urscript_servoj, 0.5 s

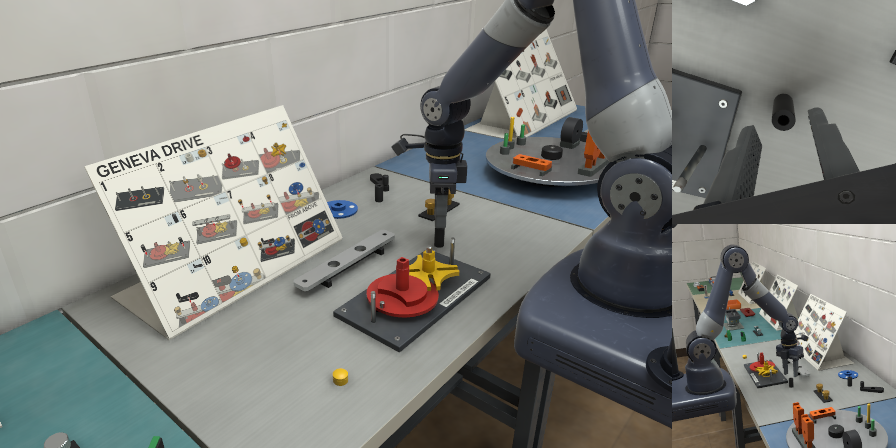R joints 3 31 109 -1 40 -38, 417 -20 917, 0 -1 -100, 59 -81 1, 40. Torso joints 532. Base. Camera -114 807 1406, 63 -63 -46, -72 -69 -4
servoj([0.0520, 0.5385, 1.8948, -0.0099, 0.7069, -0.6701])
rq_move(163)
set_torso([0.532])
set_base([0.000, 0.000, 0.0000])

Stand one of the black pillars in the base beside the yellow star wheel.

servoj([0.0524, 0.6122, 1.9084, -0.0118, 0.6190, -0.6678])
set_base([0.000, 0.000, 0.0003])
